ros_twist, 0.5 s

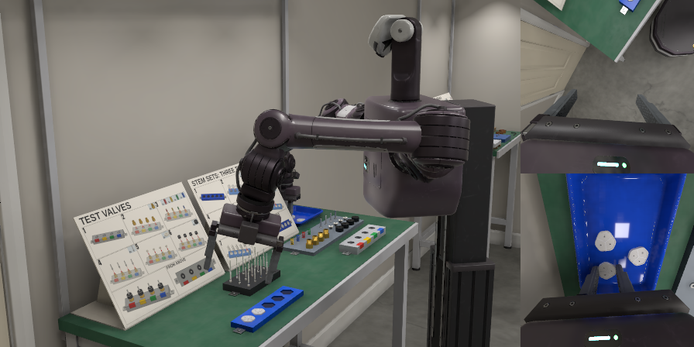R 255 -739 817, 0 0 -100, -84 54 0, 31. L 500 382 1061, 23 -14 -96, -96 12 -25, 110. Base. Camera 571 1554 1519, -10 -97 -22, -99 10 -2

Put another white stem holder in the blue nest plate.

right_twist: {linear: {x: 0.000, y: 0.002, z: 0.041}, angular: {x: 0.00, y: 0.00, z: 0.00}}
right_gripper: {position: 0.000}
left_twist: {linear: {x: 0.000, y: 0.000, z: 0.000}, angular: {x: 0.00, y: 0.00, z: 0.00}}
left_gripper: {position: 0.110}
cmd_vel: {linear: {x: 0.000, y: 0.000}, angular: {z: 0.000}}
